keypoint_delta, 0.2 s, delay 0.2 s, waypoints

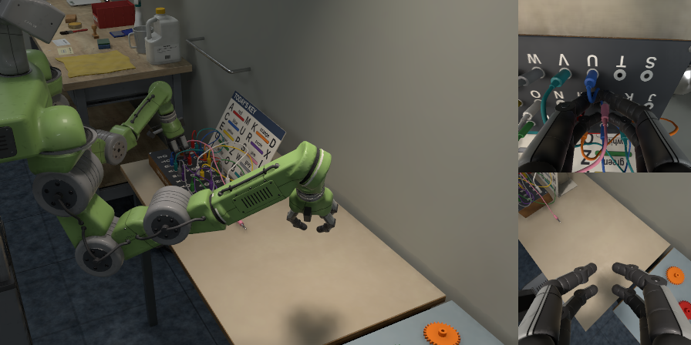R 132 748 1109, 13 85 51, 97 0 -24, 21, tips 19 -18 147, 18 19 147, -18 18 147, -18 -19 147. L -278 972 1867, 21 97 10, -46 1 89, 0, tips 18 3 147, 18 -7 148, -18 -11 146, -18 13 146. Base. Camera 1051, 0 49 87, 100 -1 0

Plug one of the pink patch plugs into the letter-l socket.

R500500498504500501495500503t500500500i500500500m500500500r500500500 L499484501502500502502500502t500475485i500535477m500531482r500469483 B500500500
